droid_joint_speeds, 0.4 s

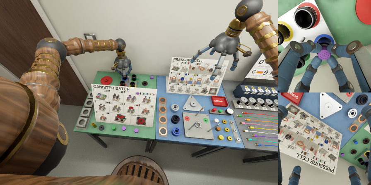R joints 36 74 -63 90 72 -115 -43, 751 -214 1236, 0 0 -100, 0 100 0, 195, tips 0 -110 179, 109 0 179, 0 109 179, -109 0 179. L joints 45 82 -111 73 88 -67 -33, 778 379 940, 0 0 -100, -47 88 0, 24, tips 0 22 179, 23 0 179, 1 -22 179, -21 0 179. Torso joints 487. Base. Camera 108 23 1720, 54 18 -82, 31 -95 0

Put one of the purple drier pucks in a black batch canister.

[0.00, 0.00, 0.00, 0.00, 0.00, 0.00, 0.00, 0.00, 0.000, 0.000, 0.000, 0.000, 0.000, 0.000, 0.000, 0.000, 0.000, 0.000, 0.000, 0.000, 0.00, 0.00, 0.00, 0.00, 0.00, 0.00, 0.00, 0.87, 0.000, 0.022, 0.010, 0.031, 0.000, 0.014, 0.002, -0.031, 0.014, -0.035, 0.000, 0.016, 0.000, 0.000, 0.000, 0.000]
